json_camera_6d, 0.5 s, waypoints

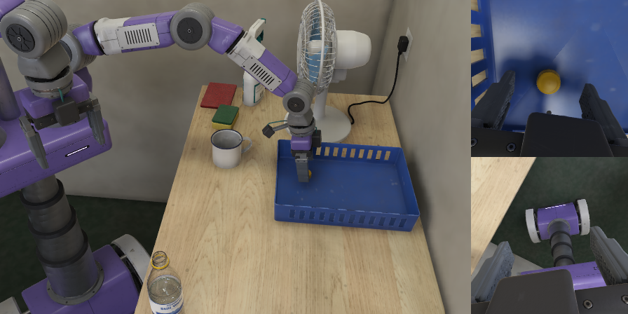R -289 -17 802, 0 76 65, -78 41 -48, 94. L 191 26 1246, 17 77 61, -23 64 -74, 80. Camera 872, 0 -76 -65
{"right": {"position": [-0.289, -0.017, 0.802], "rotation": [0.629, 0.510, -0.586, -0.777, 0.409, -0.478], "gripper": 0.094}, "left": {"position": [0.191, 0.026, 1.246], "rotation": [0.958, 0.019, -0.286, -0.233, 0.635, -0.736], "gripper": 0.080}}

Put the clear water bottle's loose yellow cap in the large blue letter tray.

{"right": {"position": [-0.289, -0.017, 0.802], "rotation": [0.629, 0.510, -0.586, -0.777, 0.409, -0.478], "gripper": 0.094}, "left": {"position": [0.155, -0.048, 1.190], "rotation": [0.958, 0.021, -0.285, -0.233, 0.635, -0.737], "gripper": 0.080}}
